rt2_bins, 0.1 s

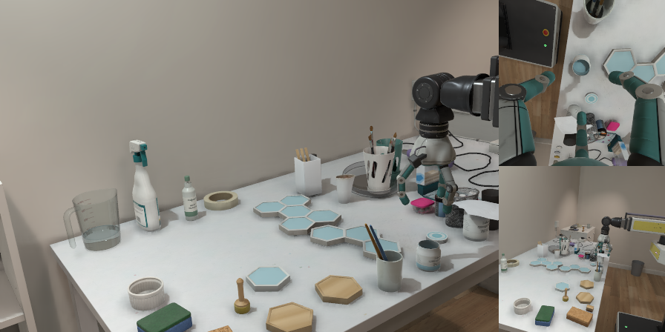R 508 12 168, 1 0 -100, 96 -27 1, 91, tips 0 -54 147, 46 27 147, -46 26 147. Camera -177 921 615, 81 -51 -30, -55 -83 -8

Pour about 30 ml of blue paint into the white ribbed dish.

0 128 128 120 128 128 128 91 128 128 128 128 128 128 128 128 128
